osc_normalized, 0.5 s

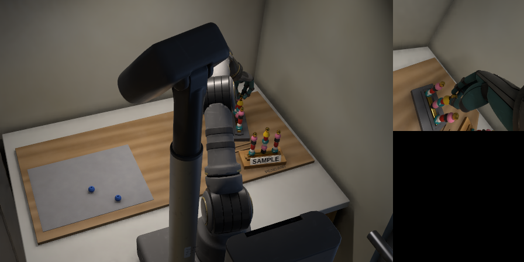R 543 -284 152, -1 0 -100, 12 -99 0, 6, tips 13 30 104, 20 49 105, 5 48 105. Base. Camera -589 386 1160, 68 -31 -67, -38 -92 5

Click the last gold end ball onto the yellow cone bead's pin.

[0.006, 0.004, -0.047, 0.000, 0.000, 0.000, 1.00, 0.000, 0.019, -0.007, -0.002, -0.013, -0.006, 0.000, -0.012, 0.000, 0.000, 0.000, 0.000]
